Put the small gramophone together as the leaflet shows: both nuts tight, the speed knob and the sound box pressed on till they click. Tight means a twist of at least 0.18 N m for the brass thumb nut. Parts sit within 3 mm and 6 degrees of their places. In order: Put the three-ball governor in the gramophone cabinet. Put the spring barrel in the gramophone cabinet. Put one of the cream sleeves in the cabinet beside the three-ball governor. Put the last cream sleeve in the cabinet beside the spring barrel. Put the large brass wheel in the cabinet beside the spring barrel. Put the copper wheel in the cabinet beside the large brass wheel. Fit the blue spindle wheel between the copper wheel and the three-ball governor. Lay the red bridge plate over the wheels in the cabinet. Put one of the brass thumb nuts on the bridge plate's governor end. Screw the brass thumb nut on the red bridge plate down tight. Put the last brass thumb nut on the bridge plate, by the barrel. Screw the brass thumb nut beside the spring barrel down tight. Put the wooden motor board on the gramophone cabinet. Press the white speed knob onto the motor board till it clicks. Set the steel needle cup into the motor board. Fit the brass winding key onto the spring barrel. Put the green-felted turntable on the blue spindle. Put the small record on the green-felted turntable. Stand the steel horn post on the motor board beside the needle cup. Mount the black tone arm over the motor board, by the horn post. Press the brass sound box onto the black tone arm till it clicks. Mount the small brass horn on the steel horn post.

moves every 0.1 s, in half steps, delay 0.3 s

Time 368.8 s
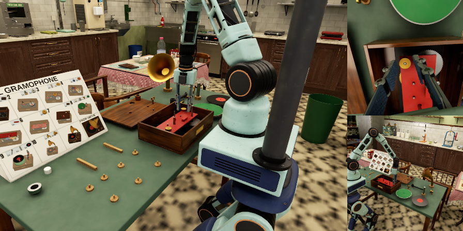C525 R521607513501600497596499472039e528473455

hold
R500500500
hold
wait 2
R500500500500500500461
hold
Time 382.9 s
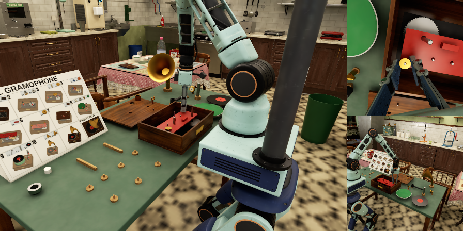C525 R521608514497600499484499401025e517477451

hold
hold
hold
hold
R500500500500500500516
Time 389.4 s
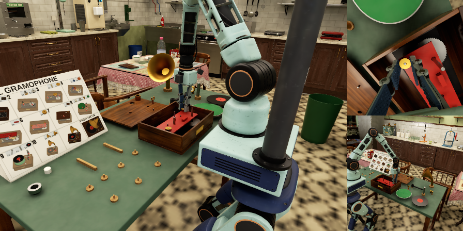C525 R521608514499600498567499426025e524474454

R500500500500520500500
R500500500500514500500
R500500500500510500500
R500500500500508500500
R500500500500506500500
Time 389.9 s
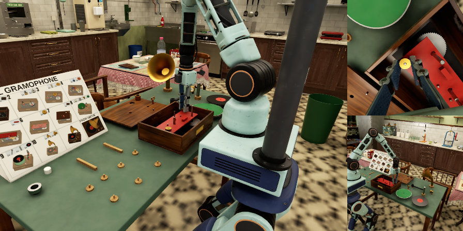C525 R521608514499600498551499414025e522475454

R500500500500506500500
R500500500500508500500
R500500500500508500500
R500500500500506500500
R500500500500508500500
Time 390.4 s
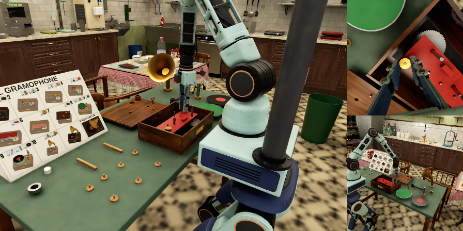C525 R521608514498600498545499410024e522475453

R500500500500514500500
R500500500500518500500
R500500500500522500500
R500500500500522500500
R500500500500522500500
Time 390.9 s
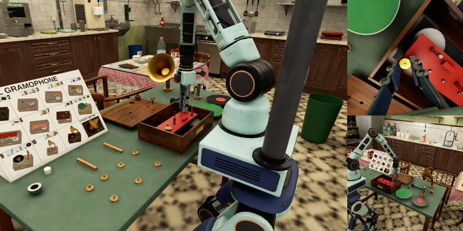C525 R521608514498600498536499407023e521475453

R500500500500520500500
R500500500500516500500
R500500500500494500500
hold
hold
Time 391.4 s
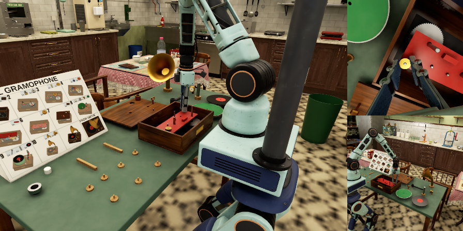C525 R521608514498600498518499402023e519476452

hold
hold
R500500500500498500516
hold
hold
R500500500500500500500
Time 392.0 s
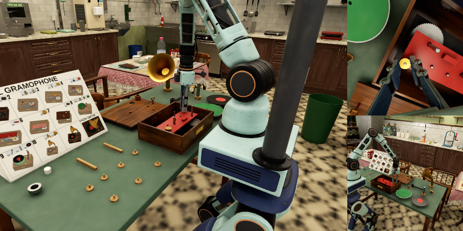C525 R521608514498600498520499402023e520476452

hold
hold
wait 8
R500476500500500500511
R500450500
R496430498
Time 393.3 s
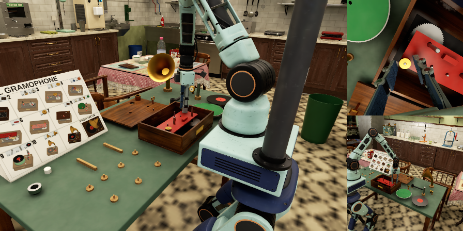C525 R521608514498600498520499402039e520476452

R496426500500498500500
R493446505500486500500
R487470511498470499500
R484486517498464499500
R483496516500464500500
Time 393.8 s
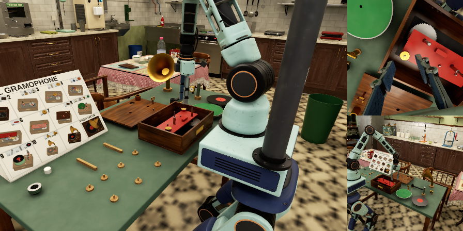C525 R521594514497600499521499402050e523469445

R484500517500462500500
R482500517500462500500
R481500519500462500500
R480498516500464500500
R480498516500464500500
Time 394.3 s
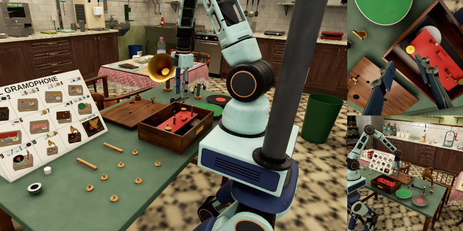C525 R516589518498600498551499414050e525470446

R482500517502462501500
R483500516502462501500
R483500516500464500500
R481500515500464500500
R481500515500462500500
